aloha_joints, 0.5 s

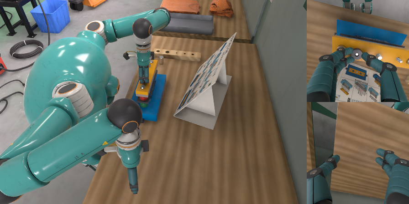R joints 127 130 -78 121 114 -110 -74, 286 -463 213, 0 -1 -100, -11 99 -1, 86, tips 0 -52 145, 12 51 147, -12 51 147. L joints 119 38 -54 120 -71 105 -161, 313 -2 175, 0 1 -100, 6 100 1, 17, tips 0 17 145, 12 -18 146, -12 -15 146. Torso joints 407. Base. Camera 342 -755 784, 1 70 -71, 100 -2 -1
[2.073, 0.657, -0.946, 2.090, -1.231, 1.827, -2.817, 0.13, 0.000, 0.017, 0.145, 0.012, -0.018, 0.146, -0.012, -0.015, 0.146, 2.220, 2.265, -1.353, 2.116, 1.998, -1.916, -1.287, 0.68, 0.000, -0.052, 0.145, 0.012, 0.051, 0.147, -0.012, 0.051, 0.147, 0.407, 0.000, 0.000, 0.000]

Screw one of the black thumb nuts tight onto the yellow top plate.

[2.076, 0.654, -0.936, 2.092, -1.222, 1.827, -2.825, 0.17, 0.000, 0.021, 0.145, 0.012, -0.022, 0.147, -0.012, -0.017, 0.146, 2.221, 2.267, -1.353, 2.118, 1.998, -1.916, -1.286, 0.69, 0.000, -0.052, 0.145, 0.012, 0.051, 0.147, -0.012, 0.051, 0.147, 0.407, 0.000, 0.000, 0.000]
